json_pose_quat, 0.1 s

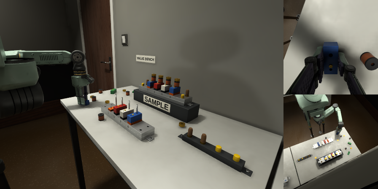R 500 249 880, 0 0 -100, 88 47 0, 25. Base. Camera 249 -551 1175, 63 71 -32, 75 -66 1
{"arm": {"position": [0.500, 0.249, 0.880], "rotation": [0.003, 0.514, 0.858, -0.001], "gripper": 0.025}, "base": [0.000, 0.000, 0.000]}

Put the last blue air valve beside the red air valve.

{"arm": {"position": [0.506, 0.230, 0.909], "rotation": [0.000, 0.587, 0.810, 0.002], "gripper": 0.013}}
